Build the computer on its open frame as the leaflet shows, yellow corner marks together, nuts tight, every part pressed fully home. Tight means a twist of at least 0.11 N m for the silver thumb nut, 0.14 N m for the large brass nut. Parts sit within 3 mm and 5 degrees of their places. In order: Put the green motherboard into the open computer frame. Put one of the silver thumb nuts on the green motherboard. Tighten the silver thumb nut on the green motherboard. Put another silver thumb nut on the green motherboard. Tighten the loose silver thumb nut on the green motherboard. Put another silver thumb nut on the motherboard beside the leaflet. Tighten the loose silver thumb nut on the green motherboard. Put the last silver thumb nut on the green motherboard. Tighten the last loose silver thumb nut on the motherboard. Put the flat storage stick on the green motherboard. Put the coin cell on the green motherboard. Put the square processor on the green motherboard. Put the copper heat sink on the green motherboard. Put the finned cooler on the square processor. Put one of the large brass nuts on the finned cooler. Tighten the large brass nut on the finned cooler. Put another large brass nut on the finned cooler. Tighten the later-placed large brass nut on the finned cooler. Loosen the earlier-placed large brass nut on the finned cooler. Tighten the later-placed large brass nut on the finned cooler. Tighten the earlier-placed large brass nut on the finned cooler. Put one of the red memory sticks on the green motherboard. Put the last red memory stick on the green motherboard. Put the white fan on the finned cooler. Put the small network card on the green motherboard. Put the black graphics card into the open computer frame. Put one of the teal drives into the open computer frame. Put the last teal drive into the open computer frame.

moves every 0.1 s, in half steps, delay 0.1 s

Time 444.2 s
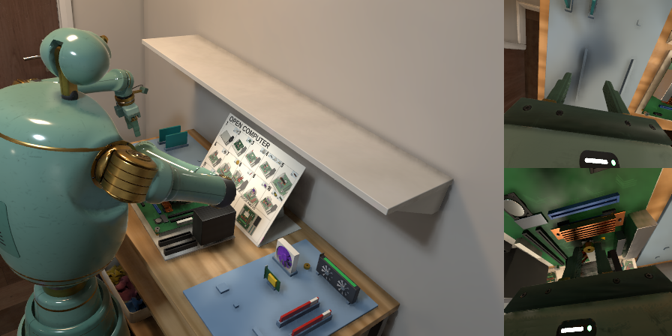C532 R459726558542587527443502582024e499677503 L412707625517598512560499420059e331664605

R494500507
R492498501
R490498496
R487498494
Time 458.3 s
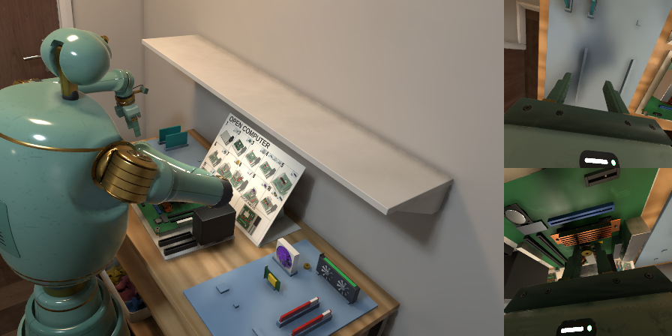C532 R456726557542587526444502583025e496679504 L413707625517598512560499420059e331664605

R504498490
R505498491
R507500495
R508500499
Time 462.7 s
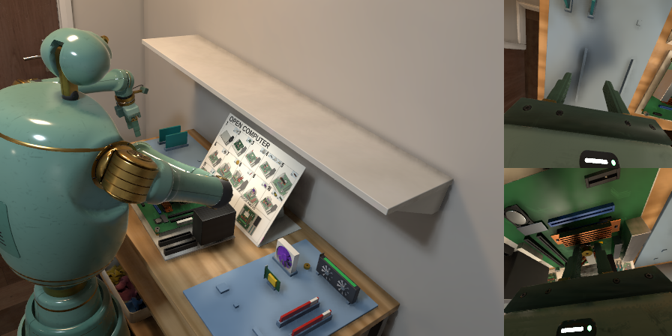C532 R456726557543586527444502583024e496679504 L413707625517598512560499420059e331664605

R504498490
R508500493
R507500497
R509500501
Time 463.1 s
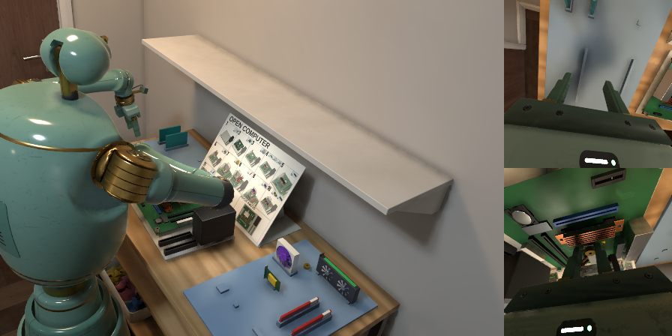C532 R457726556542587527443502582025e497679503 L412707625517598512560499420059e331664605

R512500504
R515500505
R512498504
R510498503
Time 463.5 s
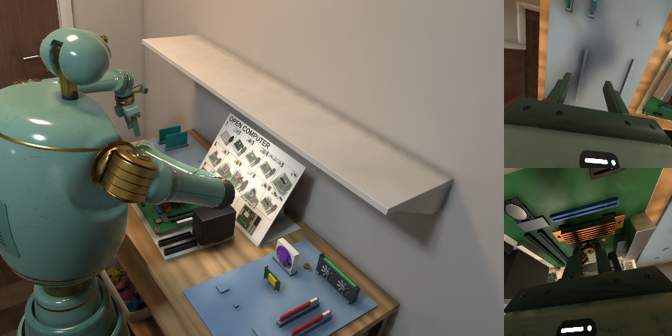C532 R458726557542587527443502582025e498679502 L412707625517598512560499420059e331664605

R504498505
R497500510
R494500511
R494500507
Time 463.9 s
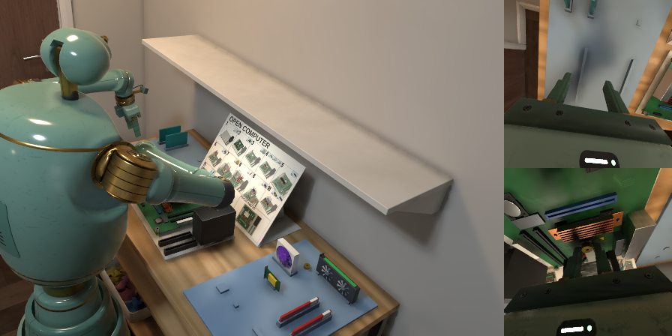C532 R459726559542587527443502582024e498679503 L413707625517598512560499420059e331664605

R494498500
R490498497
R485498495
R484498493e494508500
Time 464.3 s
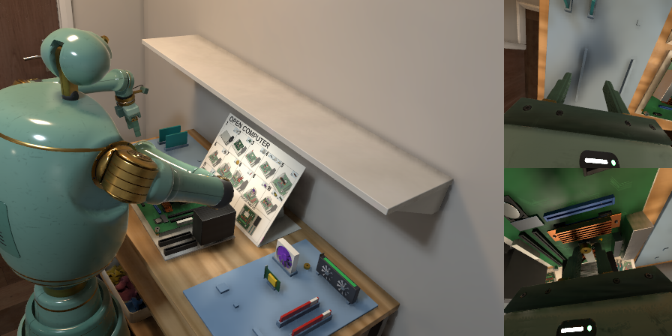C532 R458726559543586527444502583025e497679504 L413707625517598512560499420059e331664605

R487498494
R489498494
R494498491
R500498489
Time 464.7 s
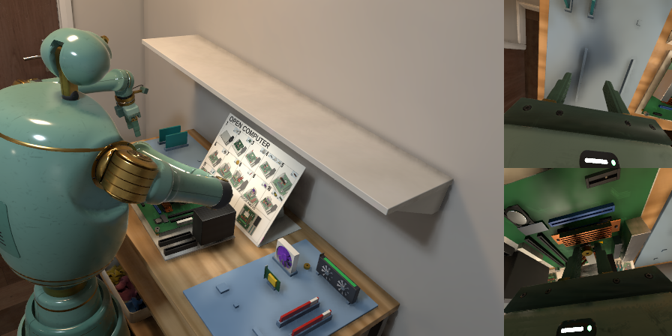C532 R456726557542586527444502583024e496680504 L413707625517598512560499420059e331664605

R504500490
R507500491
R509500494
R511500500
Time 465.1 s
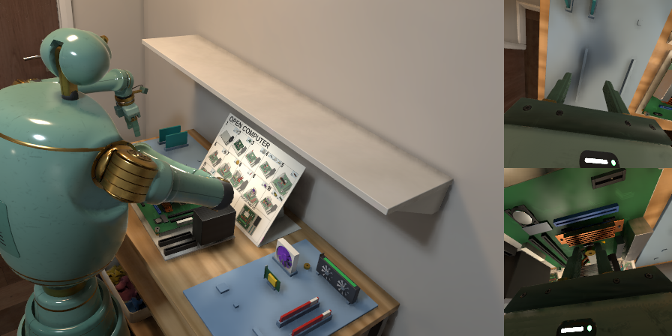C532 R457726556542587528443501582026e497680503 L412707625517598512560499420059e331664605

R513500501
R516500502
R514500503
R510500503
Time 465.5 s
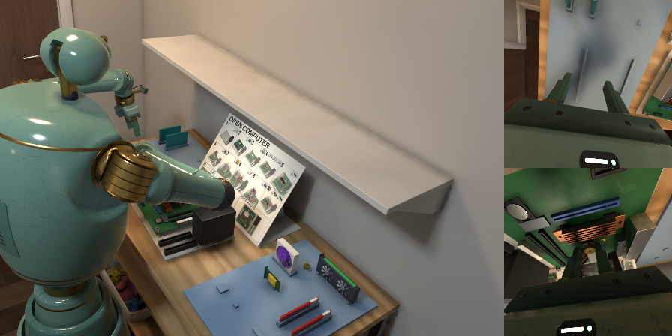C532 R458726557541587528443501582025e498680502 L412707625517598512560499420059e331664605

R506500504
R500500506
R496500501
R492500497
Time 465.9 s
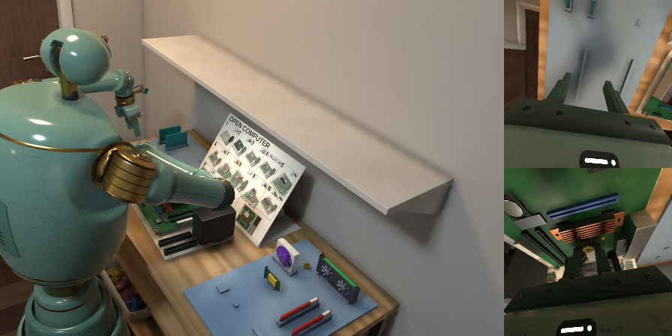C532 R459726558542587527443502582024e498680502 L413707625517598512560499420059e331664605

R491500495
R492500497
hold
hold
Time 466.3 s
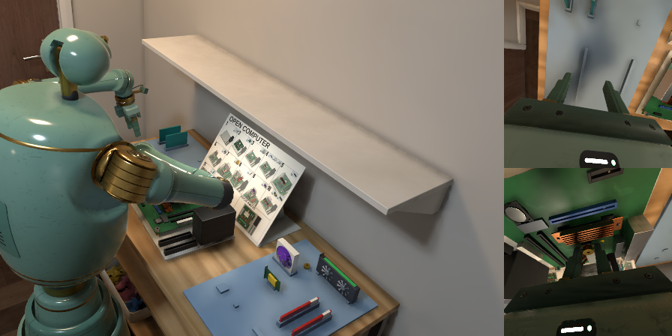C532 R457726557542587527443502582024e497680503 L413707625517598512560499420059e331664605

R499498498
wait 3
R503500503
R508500503
R510500504
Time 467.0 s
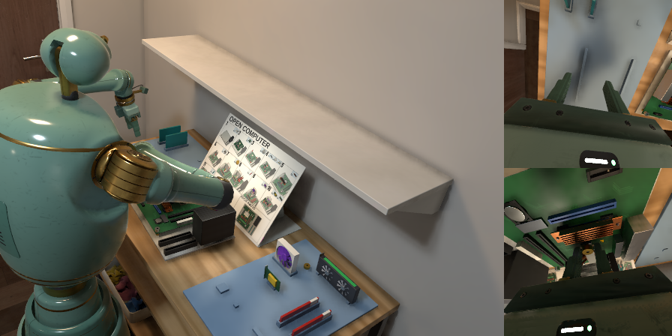C532 R458726558542587527444502582024e497680503 L412707625517598512560499420059e331664605

R509498505
R501498508
R495498509
R491500504
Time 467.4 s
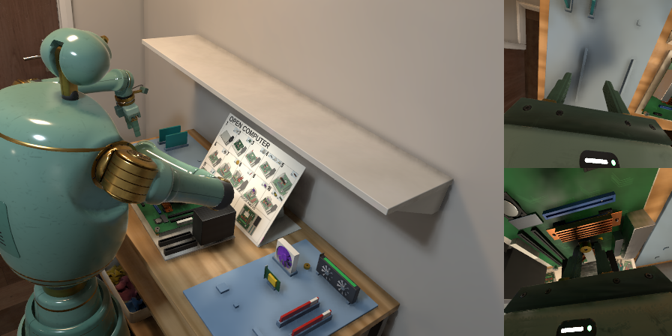C532 R459726559542587527444502583025e497679503 L412707625517598512560499420059e331664605

R489500500
R485500495
R483498494
R483498494
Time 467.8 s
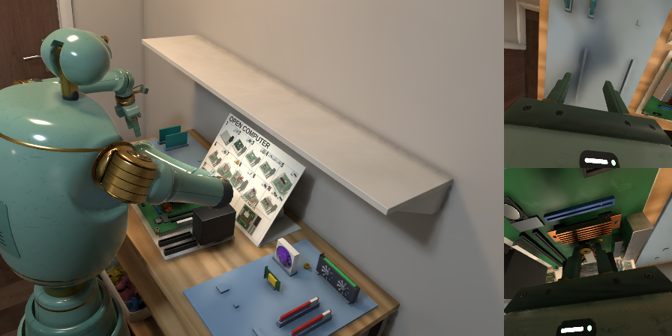C532 R458726558543586526444502583025e497679504 L413707625517598512560500420059e331664605

R487498494
R493498492
R501498491
R504498490
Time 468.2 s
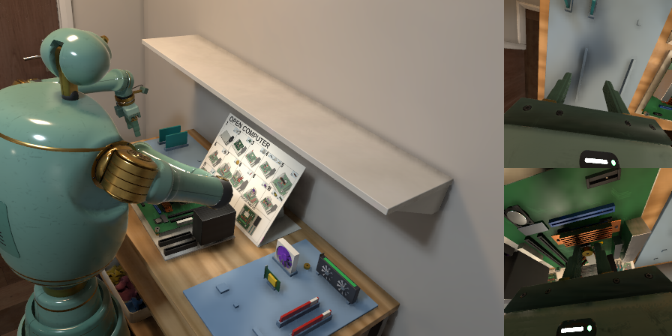C532 R456726557542586527444502582024e496679504 L412707625517598512560499420059e331664605

R504498490
R507498495
R510500498
R513500499
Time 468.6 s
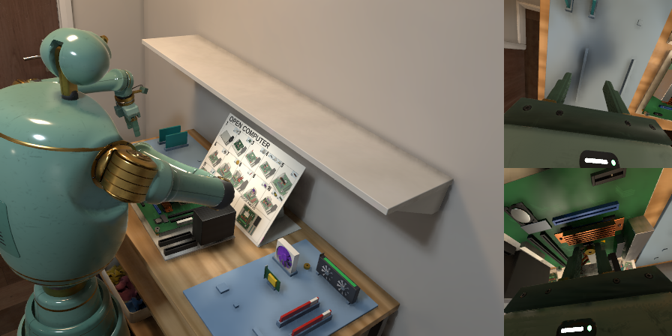C532 R457726556542587527443501582025e498679503 L412707625517598512560499420059e331664605

R513502501
R514502503
R513502506
R507500506
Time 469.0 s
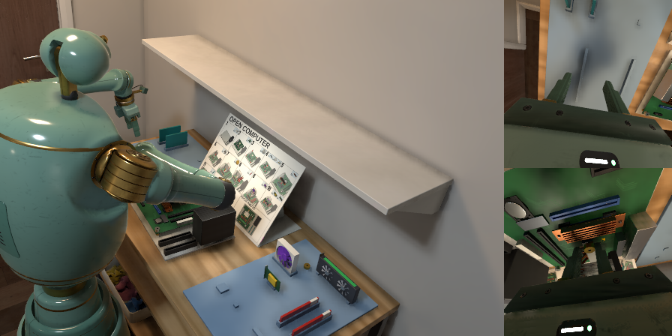C532 R459726557542587527443501582025e498679502 L412707625517598512560499420059e331664605

R499500509
R495500509e490506506
R492500507
R493498503
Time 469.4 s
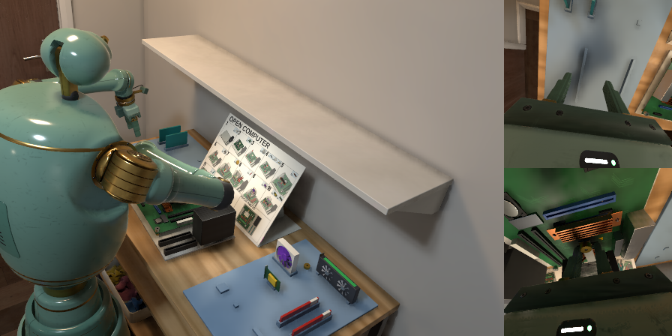C532 R459726559542587527444502583025e497680503 L413707625517598512560499420059e331664605

R491498499
R486498497
R483498496
R485498495
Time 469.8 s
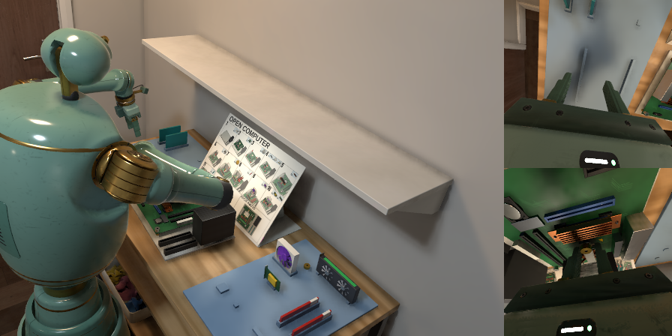C532 R458726558543586526444503583025e496680504 L413707625517598512560500420059e331664605

R490498496
R493498492
R498498490
R504498490
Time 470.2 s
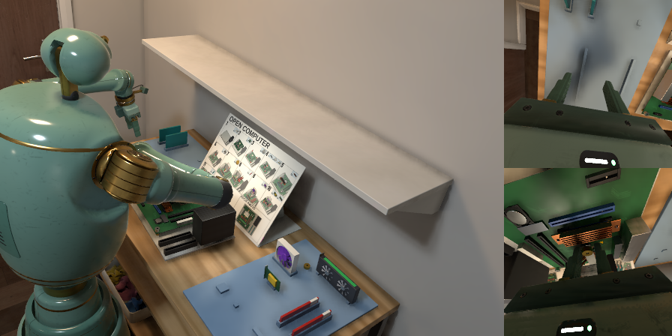C532 R456726557542587527444502582024e496680504 L412707625517598512560499420059e331664605

R507498491
R507498497
R509498501
R512500504
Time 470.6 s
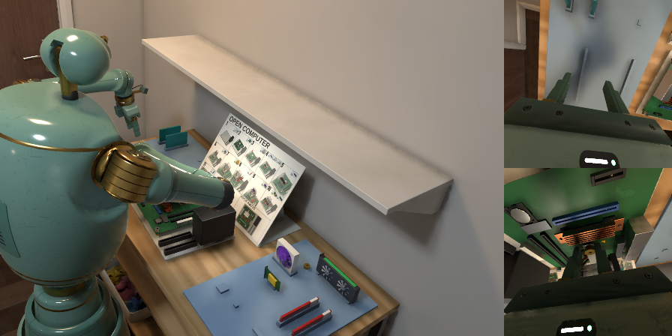C532 R457726556542587527443502582025e498680503 L412707625517598512560499420059e331664605

R515500505
R512500504
R510500504
R502500506
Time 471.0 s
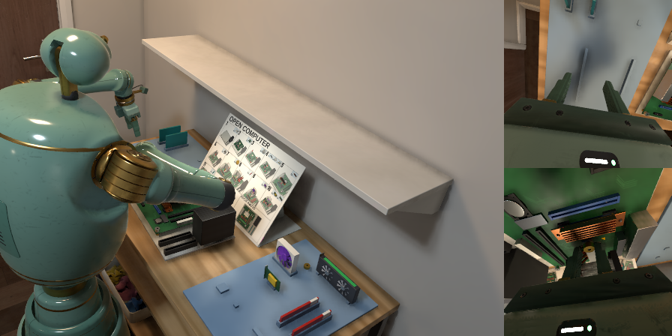C532 R459726558542587527443502582025e498679502 L412707625517598512560499420059e331664605

R497500508
R495498509
R494498507
R492500501
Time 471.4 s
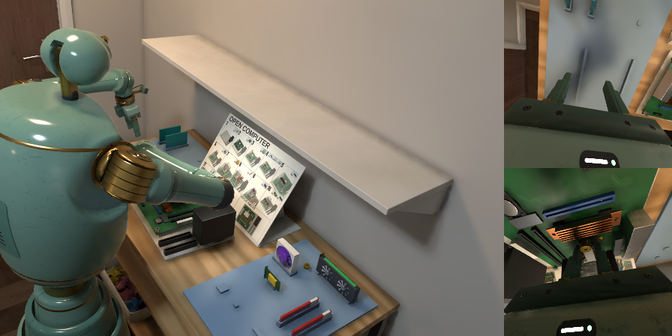C532 R459726559542587527444502583025e497679503 L413707625517598512560499420059e331664605

R488500498
R486498497
R485498495
R484498493
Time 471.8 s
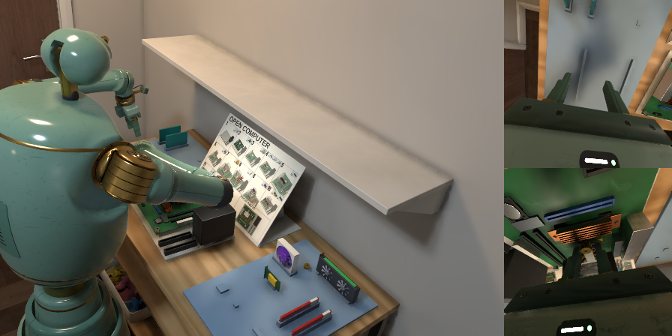C532 R458726558543586526444503583025e497679504 L413707625517598512560499420059e331664605

R486498493
R493498492
R501498491
R504498490
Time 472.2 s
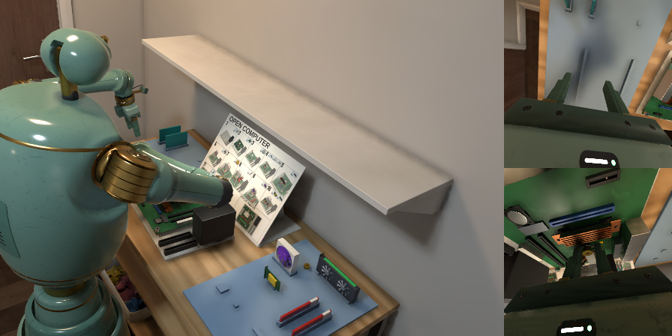C532 R456726557542586527443502582024e496679504 L412707625517598512560499420059e331664605

R504500490
R507500495
R511502500
R514502503e503508490
